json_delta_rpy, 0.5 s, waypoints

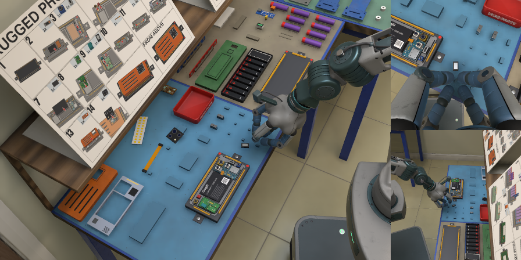R 403 -155 58, 50 -1 -87, -61 -71 -35, 17, tips 0 -18 157, 18 0 157, 0 18 157, -18 0 157. Base. Camera 434 551 1061, 12 -58 -81, -99 -10 -8

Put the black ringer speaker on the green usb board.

{"arm": {"position": {"x": 44.5, "y": -0.5, "z": -23.3}, "rotation": {"roll": 0.0, "pitch": 0.0, "yaw": 0.5}, "thumb": {"thumb_x": 0.0, "thumb_y": -0.4, "thumb_z": 0.0}, "index": {"index_x": 0.4, "index_y": 0.0, "index_z": 0.2}, "middle": {"middle_x": 0.0, "middle_y": -0.2, "middle_z": 0.1}, "ring": {"ring_x": -0.4, "ring_y": 0.0, "ring_z": 0.2}}}
